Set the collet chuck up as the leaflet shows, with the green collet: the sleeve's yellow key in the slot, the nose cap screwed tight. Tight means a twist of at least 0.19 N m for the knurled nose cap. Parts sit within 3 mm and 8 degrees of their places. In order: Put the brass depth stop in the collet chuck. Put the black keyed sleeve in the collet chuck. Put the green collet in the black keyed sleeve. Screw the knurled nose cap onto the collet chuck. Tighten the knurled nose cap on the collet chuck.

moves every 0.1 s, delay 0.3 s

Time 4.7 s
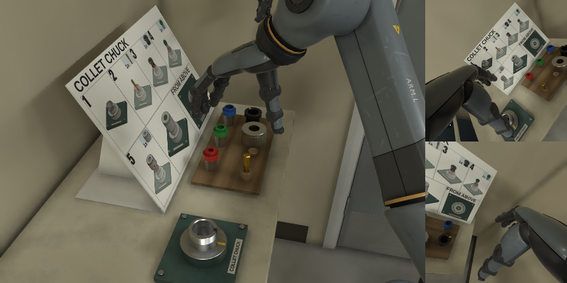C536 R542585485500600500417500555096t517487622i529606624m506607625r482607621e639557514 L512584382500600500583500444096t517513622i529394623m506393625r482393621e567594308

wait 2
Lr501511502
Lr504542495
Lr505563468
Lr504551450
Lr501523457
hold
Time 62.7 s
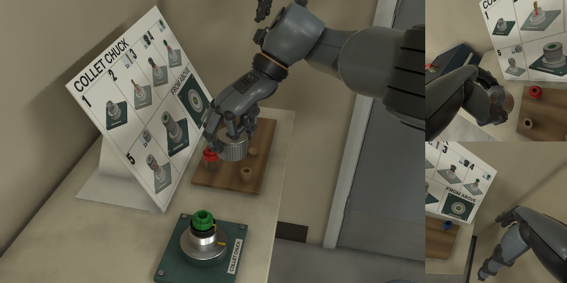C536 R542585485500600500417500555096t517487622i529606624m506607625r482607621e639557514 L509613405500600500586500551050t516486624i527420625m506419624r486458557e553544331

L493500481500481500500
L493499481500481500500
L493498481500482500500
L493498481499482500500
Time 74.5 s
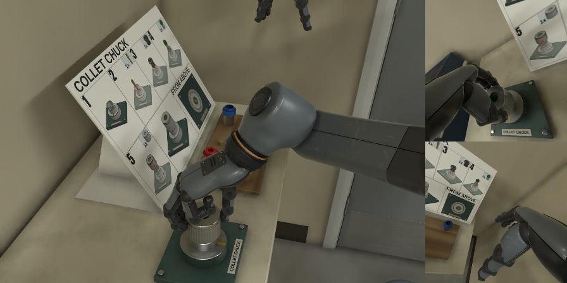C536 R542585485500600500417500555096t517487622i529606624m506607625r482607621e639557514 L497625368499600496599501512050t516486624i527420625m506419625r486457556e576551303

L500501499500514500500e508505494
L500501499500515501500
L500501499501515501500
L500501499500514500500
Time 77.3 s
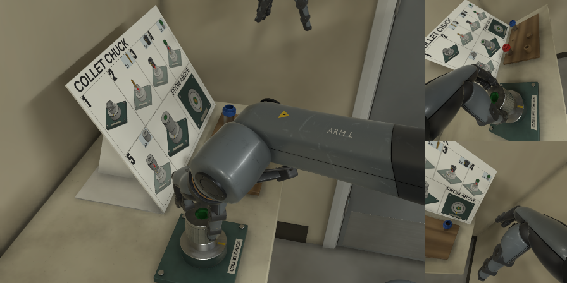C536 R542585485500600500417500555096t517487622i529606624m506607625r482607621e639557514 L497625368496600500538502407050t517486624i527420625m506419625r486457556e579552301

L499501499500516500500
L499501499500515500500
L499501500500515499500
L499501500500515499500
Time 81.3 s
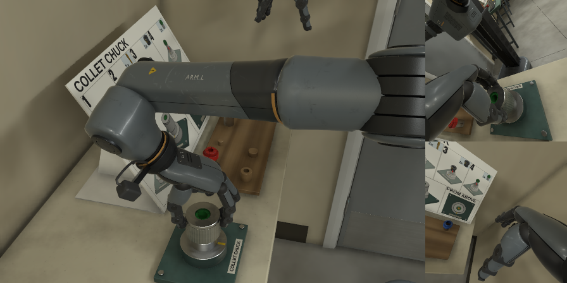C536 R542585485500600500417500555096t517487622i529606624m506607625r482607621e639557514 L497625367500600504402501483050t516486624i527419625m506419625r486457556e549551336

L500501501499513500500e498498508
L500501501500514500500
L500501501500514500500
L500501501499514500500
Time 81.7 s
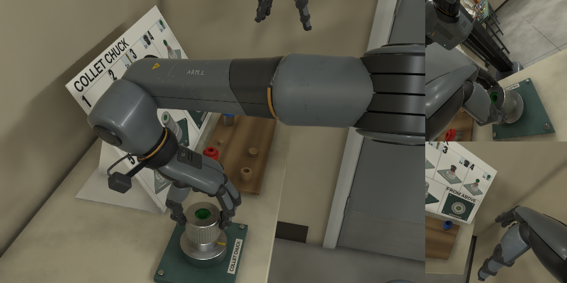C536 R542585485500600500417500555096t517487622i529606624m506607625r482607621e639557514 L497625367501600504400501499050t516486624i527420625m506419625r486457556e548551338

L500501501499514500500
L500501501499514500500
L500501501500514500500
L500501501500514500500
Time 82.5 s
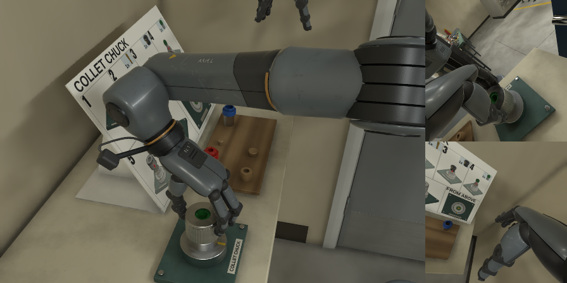C536 R542585485500600500417500555096t517487622i529606624m506607625r482607621e639557514 L496625367503600504408501540050t516486624i527420625m506419625r486457556e547551341

hold
L500501501t502485498i500508499m500508498
Lt500495500i500503500m500503500
Lt500501500i500499500m500499500
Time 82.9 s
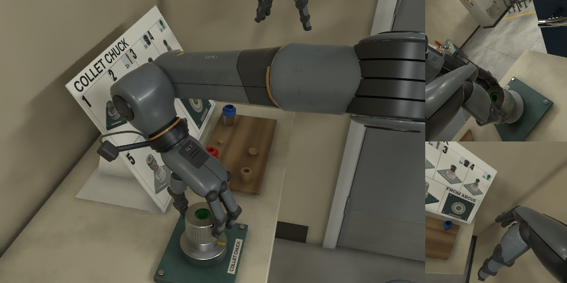C536 R542585485500600500417500555096t517487622i529606624m506607625r482607621e639557514 L496625367503600503414501551050t516486624i527419625m506419625r486457556e547550341

Lt500501500i500499500m500499500
Lt500502500i500498500m500498500
Lt500502500i500498500m500498500
Lt500506500i500495500m500495500r500501502
L500500500t500509500i501491500m500492500r500502505
Lt501508500i501494500m500494500r500503506
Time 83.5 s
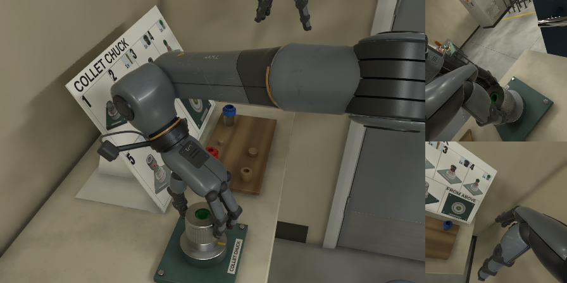C536 R542585485500600500417500555096t517487622i529606624m506607625r482607621e639557514 L496625367503600503414501551055t516488624i527417625m506416625r486457556e547550341

Lr500502507
Lr500501505
L501500500499500501500r500500504
hold
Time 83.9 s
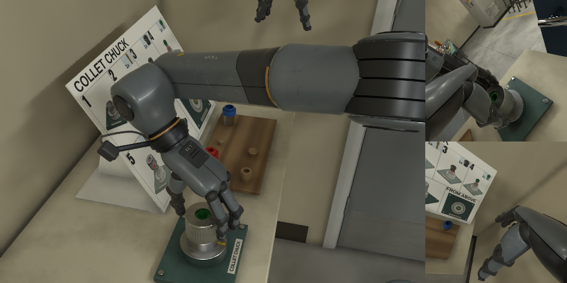C536 R542585485500600500417500555096t517487622i529606624m506607625r482607621e639557514 L496625368503600503414501551070t516496624i528409625m506409625r487459561e547550342

L501500500498500502500
L501500500498499502500
L501499500499496501500
L501499500500491500500
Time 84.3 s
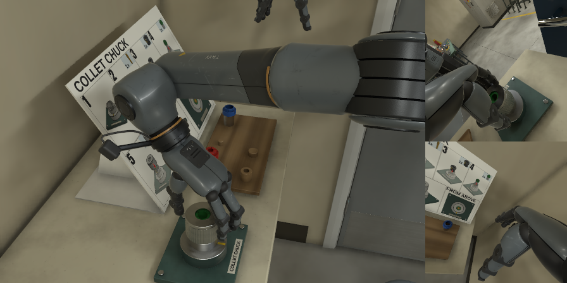C536 R542585485500600500417500555096t517487622i529606624m506607625r482607621e639557514 L496625368502600502414501551072t517498624i528409625m506409625r487460566e547550341

L501500500500486500500
L500500500500481500500
L500500500500476500500e500500500
L500500500500472500500
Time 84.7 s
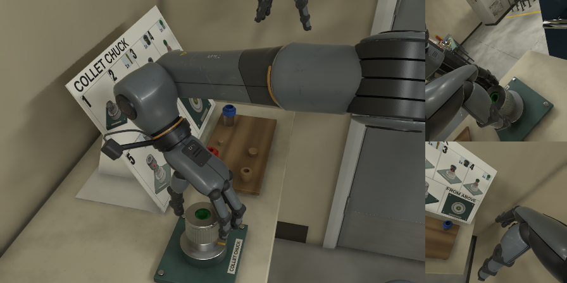C536 R542585485500600500417500555096t517487622i529606624m506607625r482607621e639557514 L497625368501600500411500545072t517498624i528409625m506409625r487460567e547550341

L501499500500471500500
L501500499500471500500
L500499500501471500500
L500500500501471500500e505497488
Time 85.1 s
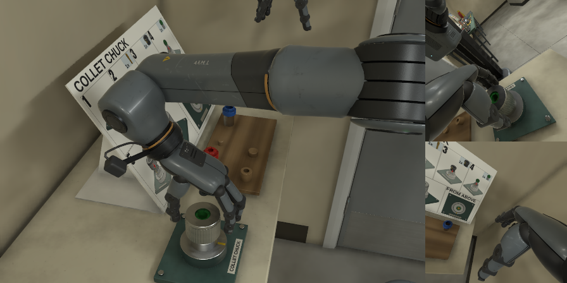C536 R542585485500600500417500555096t517487622i529606624m506607625r482607621e639557514 L497625368500600500401500511072t517498624i528409625m506409625r487460567e547550340

L500500500500470500500
L500499500500471500500
L501500500501471500500
L501500499501471500500
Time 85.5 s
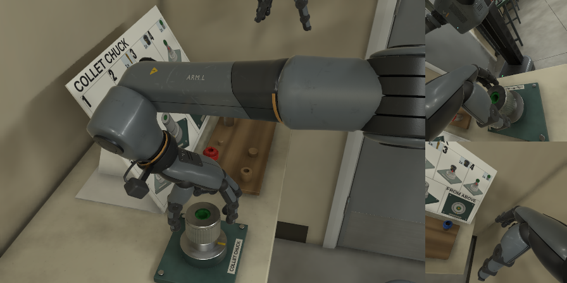C536 R542585485500600500417500555096t517487622i529606624m506607625r482607621e639557514 L497625368500600500406500467072t517498624i528409625m506409625r487460567e549550335

L501499499500471500500
L501499500500471500500
L501499500500471500500
L500499500501471500500
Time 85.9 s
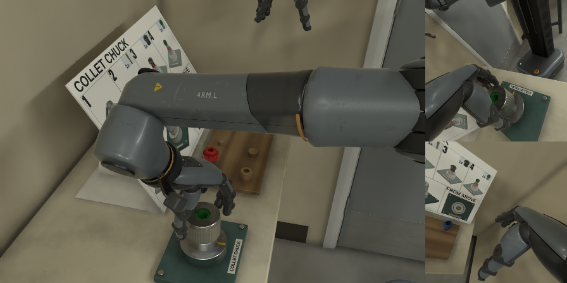C536 R542585485500600500417500555096t517487622i529606624m506607625r482607621e639557514 L497625368500600500430501429072t517498624i528409625m506409625r487460567e554549326

L500500499501470501500
L500500499500471501500
L500500499500471500500
L500500500500471500500
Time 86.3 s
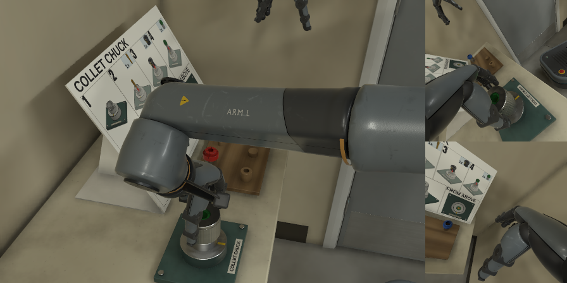C536 R542585485500600500417500555096t517487622i529606624m506607625r482607621e639557514 L497625368500600500468500405072t517498624i528409625m506409625r487460567e562548316

L500500500500471500500
L500501500500470500500
L501501500500470500500
L501500501500471501500
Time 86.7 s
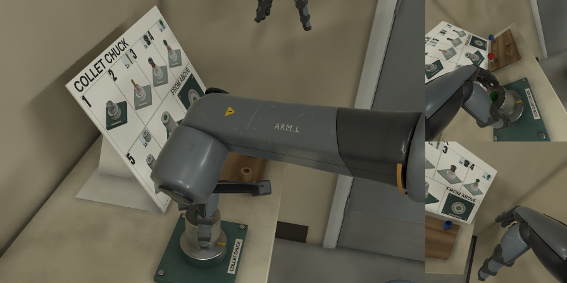C536 R542585485500600500417500555096t517487622i529606624m506607625r482607621e639557514 L497625368500600500512500401072t517498624i528409625m506409625r487460567e571550306

L501500501500470501500
L501500501500470500500
L500500501501471500500e508503495
L499500500501471501500
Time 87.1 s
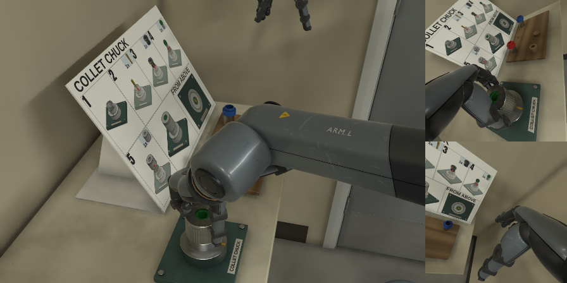C536 R542585485500600500417500555096t517487622i529606624m506607625r482607621e639557514 L497626368500600500554500416072t517498624i528409625m506409625r487460567e580552300

L499499500500470501500
L501500499500470500500
L500500500500470500500
L499500500500470500500
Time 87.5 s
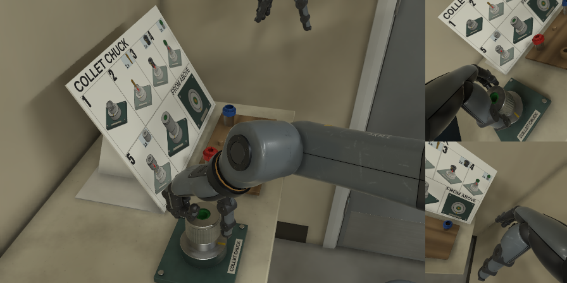C536 R542585485500600500417500555096t517487622i529606624m506607625r482607621e639557514 L497625368500600500585501448072t517498624i528409625m506409625r487460567e583552298

L499500500500471500500
L500501500500471500500
L500500501500470500500
L500500501499470500500
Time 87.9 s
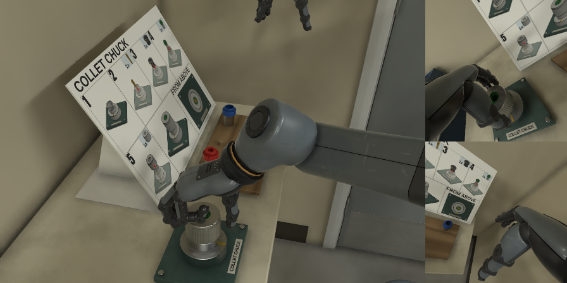C536 R542585485500600500417500555096t517487622i529606624m506607625r482607621e639557514 L497625368500600500600500491072t517498624i528409625m506409625r487460567e580552300

L500500500499471500500
L500500500500471500500
L500499500500470500500
L501499500500470499500
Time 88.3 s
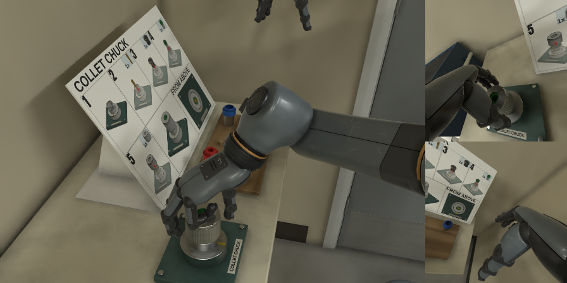C536 R542585485500600500417500555096t517487622i529606624m506607625r482607621e639557514 L496625368499600500593501536072t517498624i528409625m506409625r487460567e572551305

L500500500500471499500e481495522
L500500500499471499500
L500499501499471500500
L501501500500470500500e485496522
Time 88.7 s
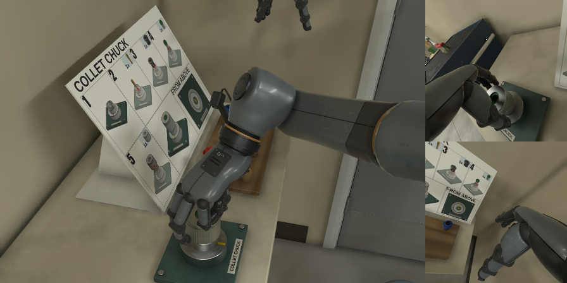C536 R542585485500600500417500555096t517487622i529606624m506607625r482607621e639557514 L497625367499600500569500573072t517498624i528409625m506409625r487460567e564551313

L500501500500471500500
L500499500500472500500
L500500500500475499500
L500499500500478499500
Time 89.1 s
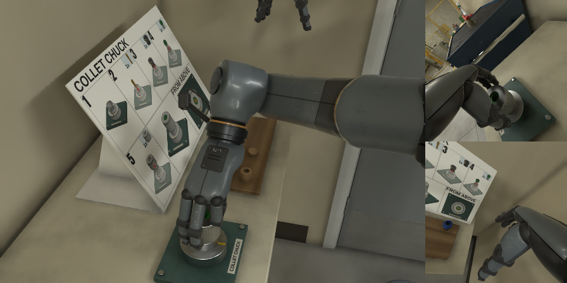C536 R542585485500600500417500555096t517487622i529606624m506607625r482607621e639557514 L497626367500600500530500595072t517498624i528409625m506409625r487460567e557549322

L499499501500483500500
L499500501500489500500
L500500501500495500500
hold
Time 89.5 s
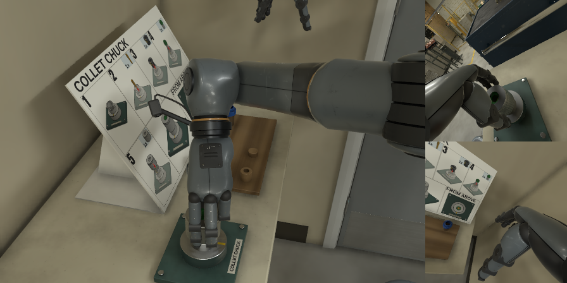C536 R542585485500600500417500555096t517487622i529606624m506607625r482607621e639557514 L497625367500600500491500600072t517498624i528409625m506409625r487460567e552549329

L500499500500500500500
hold
Lt500497500i500502500m500503500
Lt500492500i499507500m500508500
L500500500t500488500i499511500m500512500
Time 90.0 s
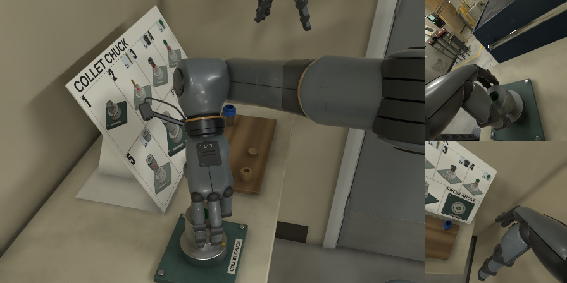C536 R542585485500600500417500555096t517487622i529606624m506607625r482607621e639557514 L496625368500600500481500598072t517498624i528409625m506409625r487460567e551549331

Lt500489500i499511500m500512500
Lt500499500i500500499m500501500
Lt500495500i500501500m500502499r500500499
Lt501486499i500504500m500505498r500500497
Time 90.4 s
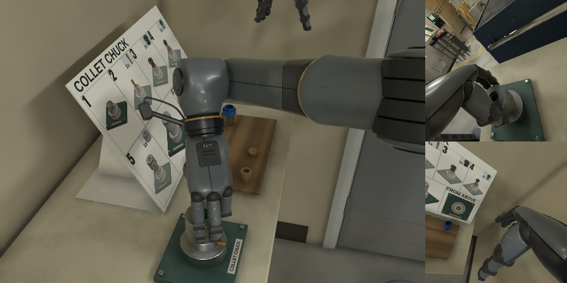C536 R542585485500600500417500555096t517487622i529606624m506607625r482607621e639557514 L496625368500600500481500598055t517489624i527417625m506418625r487460567e551549331

Lt501482498i499508500m500509498
Lr500500497
Lt501481497i499512499m500513498r500500497
Lr500500497
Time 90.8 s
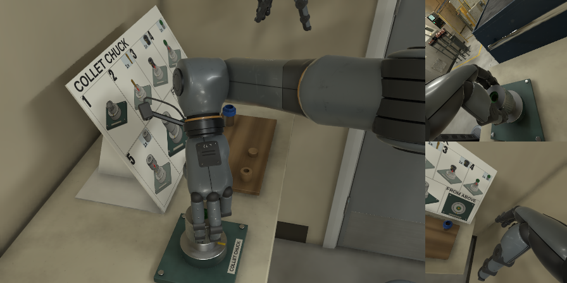C536 R542585485500600500417500555096t517487622i529606624m506607625r482607621e639557514 L496625368500600500481500598052t517486624i527418625m506418625r487460565e551549331

Lr500500497
Lr500500497
hold
L500500500500504500500t501480497i499510499r500499498
L500500500500508500500
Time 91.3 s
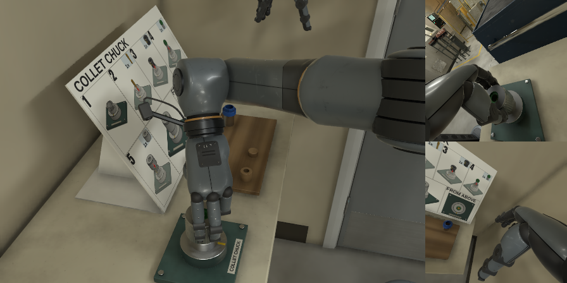C536 R542585485500600500417500555096t517487622i529606624m506607625r482607621e639557514 L496625368500600500481500598050t517486624i527419625m506419625r487460561e551549331

L500500500500512500500
L500500500500515500500r500499499
L501500500500517500500
L501500500500517500500
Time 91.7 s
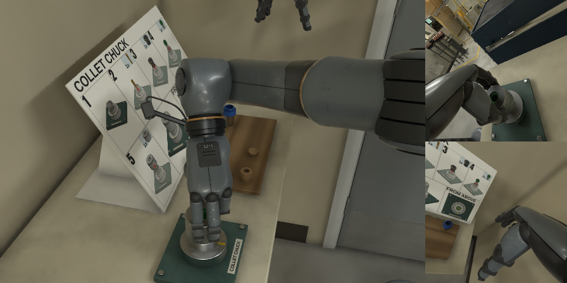C536 R542585485500600500417500555096t517487622i529606624m506607625r482607621e639557514 L496625368500600500486500599050t517486624i527419625m506419625r487459558e552549331

L500500500500517500500e507496491
L500500500500517500500
L501500500500517500500
L501500500500517500500
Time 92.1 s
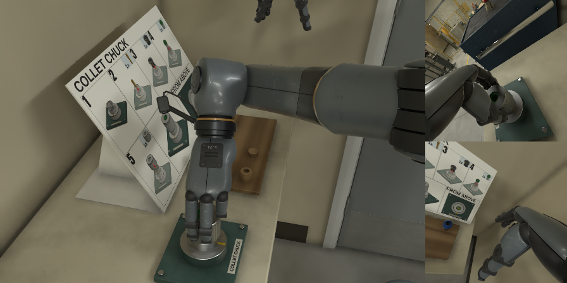C536 R542585485500600500417500555096t517487622i529606624m506607625r482607621e639557514 L496625368500600500511500599050t517486624i527419625m506419625r487458557e554549326

L501500500500517500500
L500500500500517500500
L500500500500517500500
L501500500500517500500
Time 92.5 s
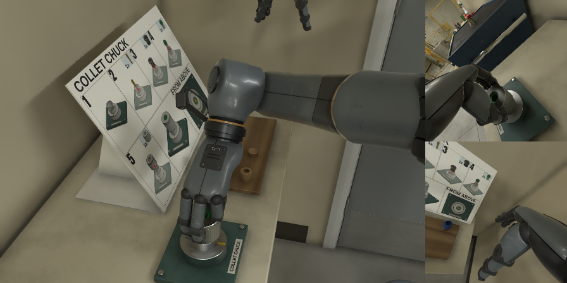C536 R542585485500600500417500555096t517487622i529606624m506607625r482607621e639557514 L496625368500600499536500593050t517486624i527419625m506419625r487458557e557548322

L501500500500517500500
L501500500500516500500
L501500500501513501500
L501501500501510501500
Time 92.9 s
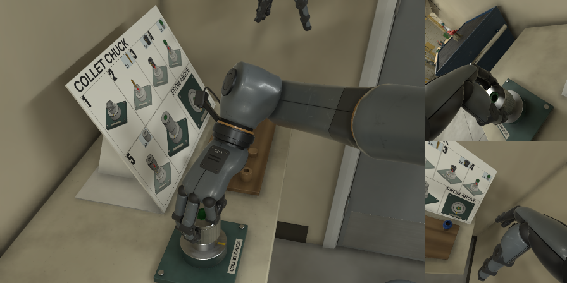C536 R542585485500600500417500555096t517487622i529606624m506607625r482607621e639557514 L497625368500600499559501580050t517486624i527419625m506419625r487458557e561549316

L501501500500505500500
hold
hold
L501500500500503500500
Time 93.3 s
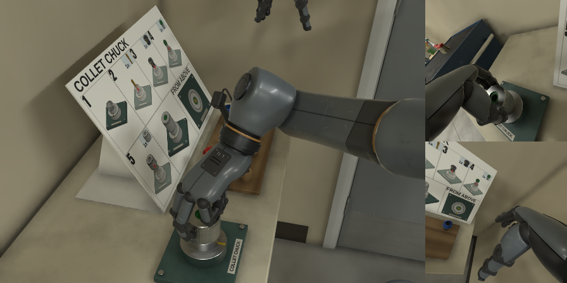C536 R542585485500600500417500555096t517487622i529606624m506607625r482607621e639557514 L497625368499600500575501567050t517486624i527419625m506419625r487458557e565550312

L501500500500508500500
L501500500500512500500
L500500500500514500500
L500500500500516500500
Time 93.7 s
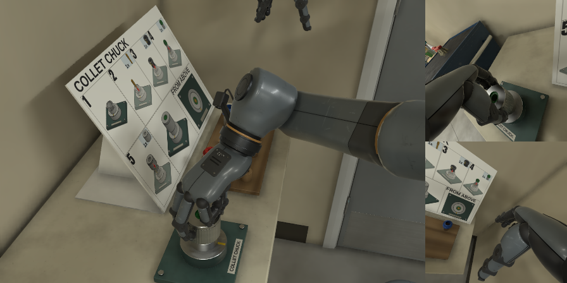C536 R542585485500600500417500555096t517487622i529606624m506607625r482607621e639557514 L497625368500600499576501564050t517486624i527419625m506419625r487458557e566550311

L501500500500517500500
L501500500500516500500
L501500500501516500500
L501500500501516500500
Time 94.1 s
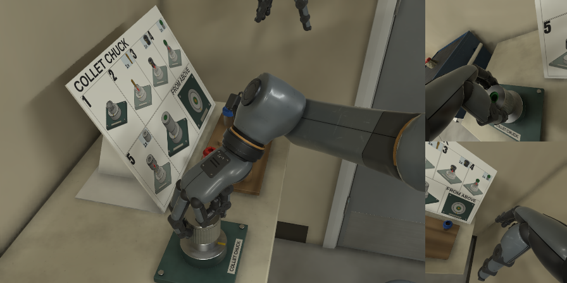C536 R542585485500600500417500555096t517487622i529606624m506607625r482607621e639557514 L497625368500600499588501547050t517486624i527419625m506419625r487458557e570551307

L501500500500516500500
L500500500500516500500
L500500499500516500500
L500500499500516500500
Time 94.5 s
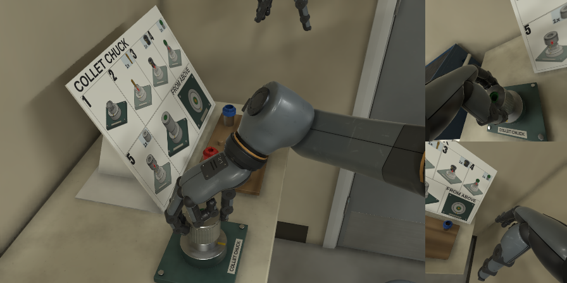C536 R542585485500600500417500555096t517487622i529606624m506607625r482607621e639557514 L497625368500600500597500524050t517486624i527419625m506419625r487458557e575551303

L500500499500516500500
L500500499501513500500
L501500499501509500500
hold
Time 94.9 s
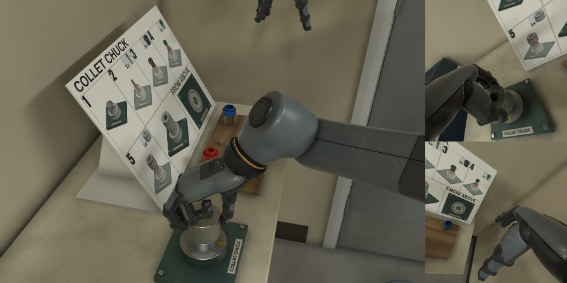C536 R542585485500600500417500555096t517487622i529606624m506607625r482607621e639557514 L497625368500600499600500499050t517486624i527419625m506419625r487458557e579552301

hold
hold
L500500500500504500500
L500501500500508500500
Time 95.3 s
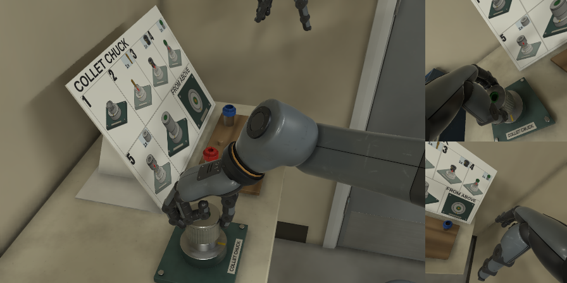C536 R542585485500600500417500555096t517487622i529606624m506607625r482607621e639557514 L497625368500600500599500485050t517486624i527419625m506419625r487458557e582552299

L500501500500511500500e504503497
L500501499500514500500
L500501499500516500500
L500501499500517500500
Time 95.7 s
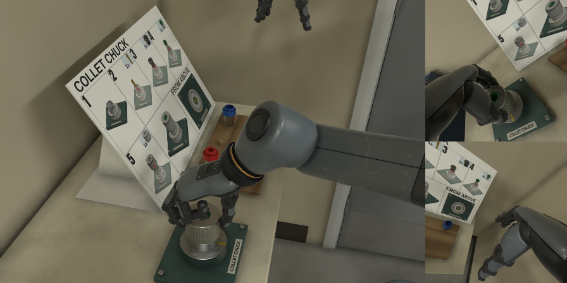C536 R542585485500600500417500555096t517487622i529606624m506607625r482607621e639557514 L497625368500600500598501479050t517486624i527419625m506419625r487458557e582552299

L500501499500516500500
L500500499500516500500
L500500499500516500500
L500501500500516500500
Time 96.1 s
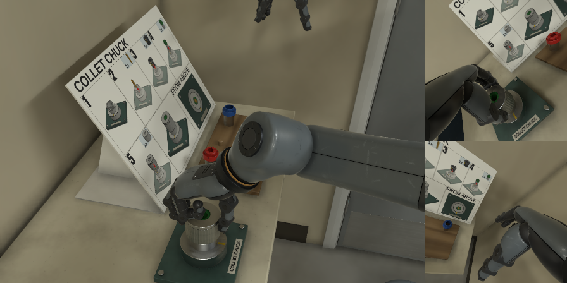C536 R542585485500600500417500555096t517487622i529606624m506607625r482607621e639557514 L497625368499600500590501457050t517486624i527419625m506419625r487458557e584552298

L500501500500516500500
L500500500500517500500
L500500500499517500500
L500500499499516500500
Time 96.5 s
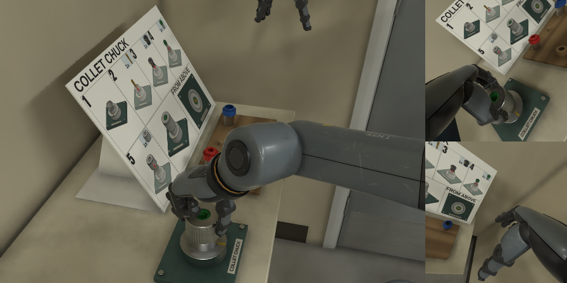C536 R542585485500600500417500555096t517487622i529606624m506607625r482607621e639557514 L497625368500600500577501436050t517486624i527419625m506419625r487458557e583552298

L500500499500513500500
L499500499500509500500
L499500500500505500500
hold
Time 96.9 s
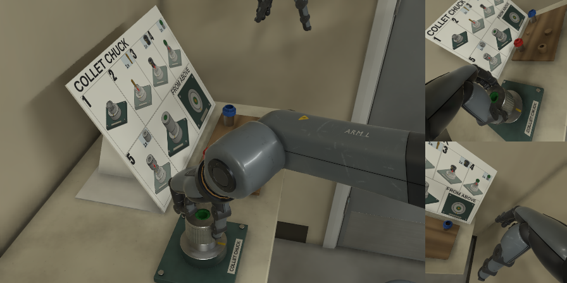C536 R542585485500600500417500555096t517487622i529606624m506607625r482607621e639557514 L497625368500600500559500419050t517486624i527419625m506419625r487458557e581552300

hold
hold
hold
L500500499500503500500
